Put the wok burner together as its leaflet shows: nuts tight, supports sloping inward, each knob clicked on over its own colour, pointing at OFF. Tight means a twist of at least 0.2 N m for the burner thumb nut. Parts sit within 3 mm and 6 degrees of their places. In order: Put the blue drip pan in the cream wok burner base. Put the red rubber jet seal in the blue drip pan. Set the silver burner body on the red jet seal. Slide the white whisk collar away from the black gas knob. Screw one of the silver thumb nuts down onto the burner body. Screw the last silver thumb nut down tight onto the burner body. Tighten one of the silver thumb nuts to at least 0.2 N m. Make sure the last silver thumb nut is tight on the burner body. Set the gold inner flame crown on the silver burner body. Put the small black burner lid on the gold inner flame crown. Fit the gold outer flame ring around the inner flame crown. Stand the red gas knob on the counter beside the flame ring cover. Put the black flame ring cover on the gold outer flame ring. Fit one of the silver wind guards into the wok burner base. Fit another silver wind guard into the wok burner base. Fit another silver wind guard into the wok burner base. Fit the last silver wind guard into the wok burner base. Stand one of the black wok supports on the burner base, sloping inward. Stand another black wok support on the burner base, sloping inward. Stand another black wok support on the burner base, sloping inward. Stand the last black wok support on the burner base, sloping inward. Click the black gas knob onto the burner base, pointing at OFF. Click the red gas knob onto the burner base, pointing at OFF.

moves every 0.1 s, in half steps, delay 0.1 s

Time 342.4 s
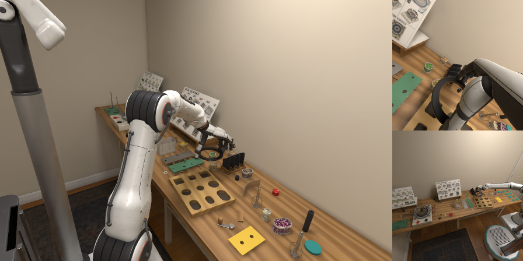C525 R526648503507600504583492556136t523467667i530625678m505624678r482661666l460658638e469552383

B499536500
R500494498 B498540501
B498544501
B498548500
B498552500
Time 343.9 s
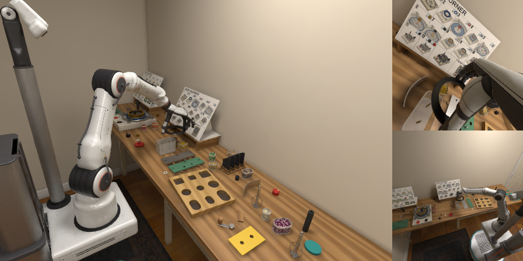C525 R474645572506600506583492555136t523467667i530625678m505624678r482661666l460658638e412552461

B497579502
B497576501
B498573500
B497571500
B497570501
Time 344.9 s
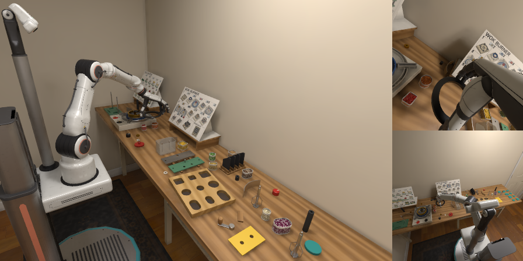C525 R423647638507600505582492556136t523467667i530625678m505624678r482661666l460658638e367553522

B497568501
B497561501
B498554500
B499549500
B499545501
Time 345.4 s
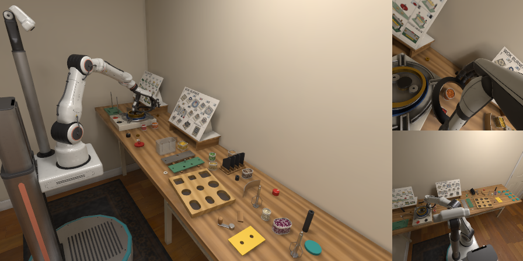C525 R403647665507600504582492557136t523467667i530625678m505624678r482661666l460658638e347552545

R499498496 B498541501
B498537500
B499534500
B499530500
B499526500
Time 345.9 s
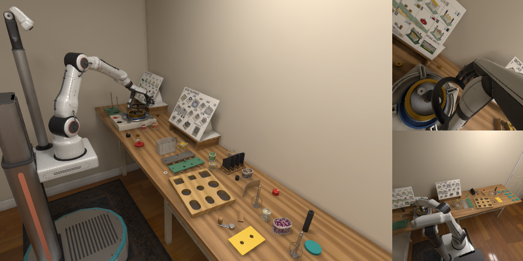C525 R389647683507600504582492557136t523467667i530625678m505624678r482661666l460658638e334552563

B499521500
B500516500
B500511500
B500506500
hold
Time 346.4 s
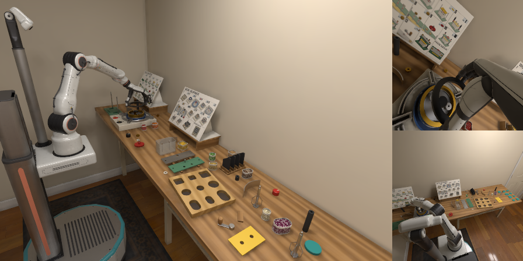C525 R383648692507600504582492557136t523467667i530625678m505624678r482661666l460658638e327552572

hold
hold
hold
R496516501
R493534503
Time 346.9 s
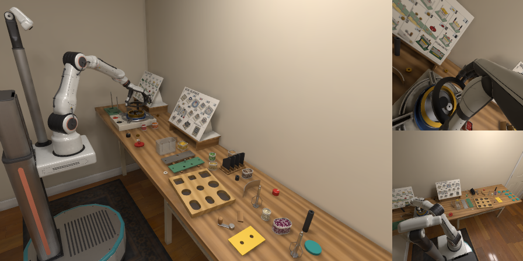C525 R382648692507600504582492557136t523467667i530625678m505624678r482661666l460658638e327552572

R491548504
R490548502
R492542501
R494528501500500500500
R496514499
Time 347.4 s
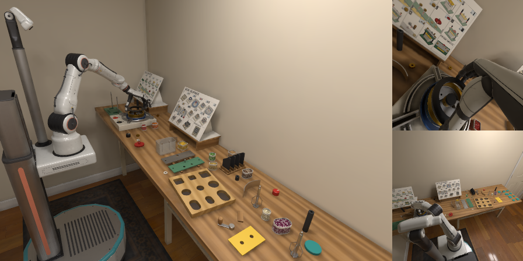C525 R380659694507600504582492557136t523467667i530625678m505624678r482661666l460658638e328555577

hold
hold
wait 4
R501500496
hold
hold
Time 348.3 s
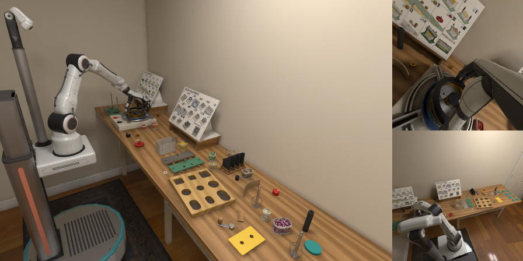C525 R380661694507600504582492557136t523467667i530625678m505624678r482661666l460658638e328555578

hold
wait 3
R498498498500500498500
R497500496503500495500
R497500494505500493500
R497500493505500493500
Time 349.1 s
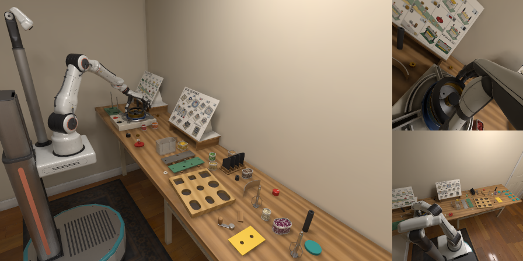C525 R380662694509599505582489557136t523467667i530625678m505624678r482661666l460658638e327555578

R497500496503500493500
R497502496503500495500
R497502496505500495500
R497500494505500493500
R497502496503500495500
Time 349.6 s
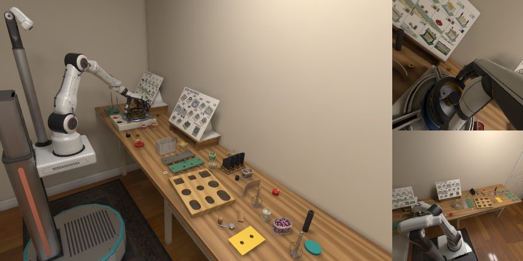C525 R380662694516598510581482556136t523467667i530625678m505624678r482661666l460658638e326554577

R498506498
R499510496
R497510494500500500500
R499506496
hold
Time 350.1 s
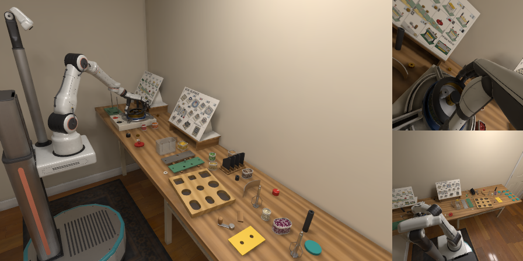C525 R379664694517598511580480556136t523467667i530625678m505624678r482661666l460658638e326554577

hold
hold
R497500494
hold
R495502495
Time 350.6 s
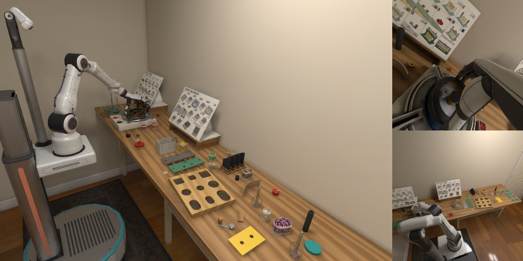C525 R379664693517598510581480556136t523467667i530625678m505624678r482661666l460658638e326554577

R495502495
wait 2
R497502496502500498500t499503501i500493500m500494499
R497500496t500499500i500499500m500499500
Rt500499499i500501500m500501500r500501499l500501499
Rt500498498i500501500m500501500r500502498l500502498
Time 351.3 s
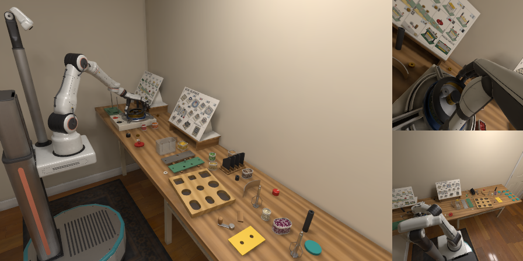C525 R379664693517598511581480556136t523466666i531627678m504626678r482661666l460658638e326554577

R497498496t498499498i500501500m500501500r500503498l500503498
Rt500498498i500504500m500504500r500504497l500504497
R500496498t500495496i500516500m501515500r500508494l499508493
R500492498t500492494i499524496m501525498r500511490l499510490
R500472498t499489489i499527489m501531490r500514487l497514485
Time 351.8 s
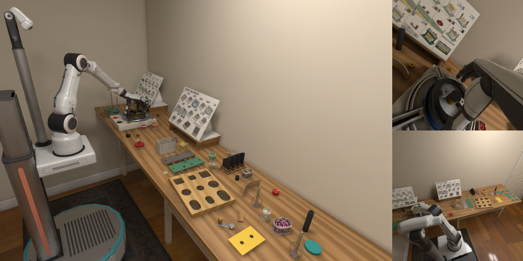C525 R379663693518598511580479556136t523463663i531635679m505633678r482667661l460663634e325554577

R497452496t500491491m500519491r500508491l498509490
R497446496t500498496i500513492m500513492r500506494l498506493
R497456494r500501499l500501499
R499476496t500504502r500499502l500499501
Rt500504502r500497504l501498503
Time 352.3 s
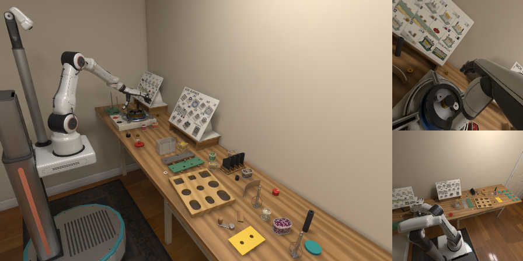C525 R378652693518598511580479556136t522452653i530665666m505666667r482681648l457677619e324552572

Rt500504505r500496504l501497504
Rt500503506r500496504l501496504
Rt499502505r500496504l501496504
Rt499502503r500496504l501497503
R500500498t499503502r500495504l501497504
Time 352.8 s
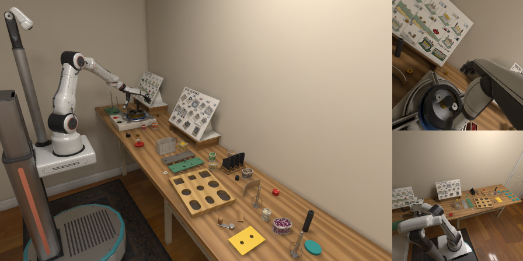C525 R378652693518598511580479556136t522458660i530666666m505666667r482675655l458671625e324551572

Rt500505502r500495504l501497504
Rt500505502r500496504l501496504
Rt500505502r500497503l501496504
R499488496l500497503
R501462496t500502501
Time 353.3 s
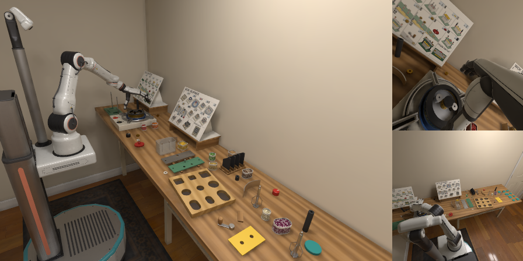C525 R378652693518598511580479556136t521465664i530666666m505666667r482668661l460664633e324551572

R515444483500494500500
R541452456496482501500
R559470436496474503500
R565486433496472503500
R564496437496474503500
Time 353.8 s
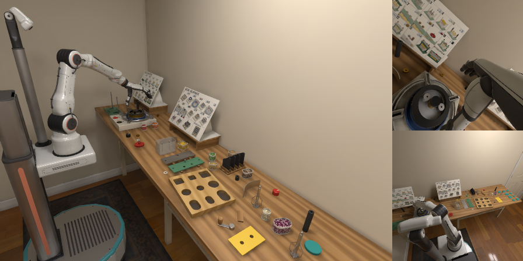C525 R387641684515598511572481567136t521467665i530666666m505666667r482667661l460663634e326546558

R553502445496478501500
R544502453498482500500
R537502459498484500500
R537502459498486500500
R537506459498486500500
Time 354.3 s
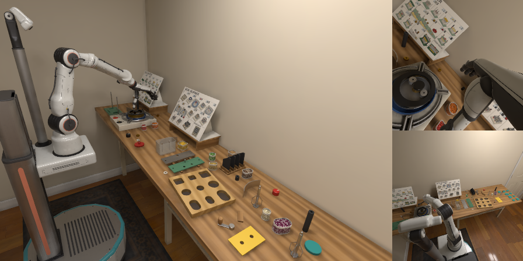C525 R399640672512599511558484580136t521467665i530666666m505666667r482667662l460663634e327545553

R537514459496484503500
R535510461498484502500
R535508461498484500500
R537510459498482500500
R544512451496480501500
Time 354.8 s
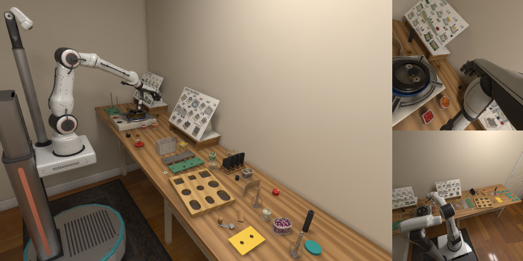C525 R409640661510599510546486588136t521467665i530666666m505666667r482667662l460663634e330545550

R552512441496478501500
R559510436496474503500
R570510428494468503500
R577510423494466503500
R577510421494466503500
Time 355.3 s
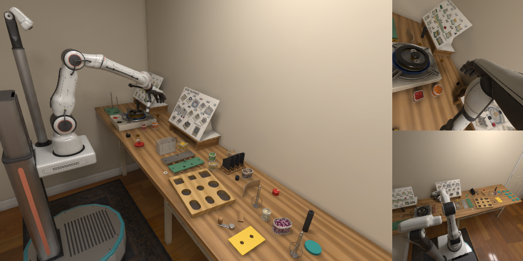C525 R424639646507599509523489597136t521467665i530666666m505666667r482667662l460663634e338547550

R574510419494466503500
R574510419493468503500
R576500419492468501500
R576502419490466502500
R577504421491466504500
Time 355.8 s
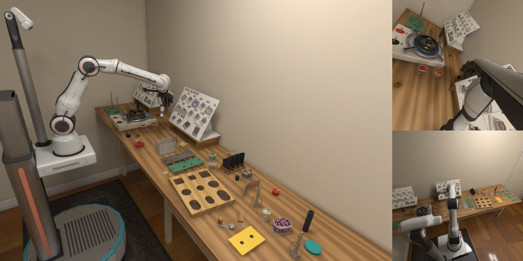C525 R445640625503600507491493599136t521467665i530666666m505666667r482667662l460663634e358555550

R575504423493468503500
R563504433493474503500
R548504450492480501500
R529504470494488501500
R510504486
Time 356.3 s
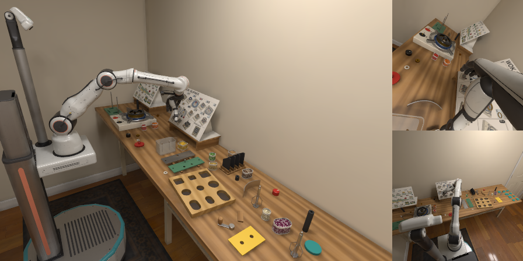C525 R463640606500600504464497593136t521467665i530666666m505666667r482667661l460663634e380572550

R499504496496500501500
hold
hold
Rt500501501i499499501m500498500
Rt500504503i497495504m500476503r500487504l500498502
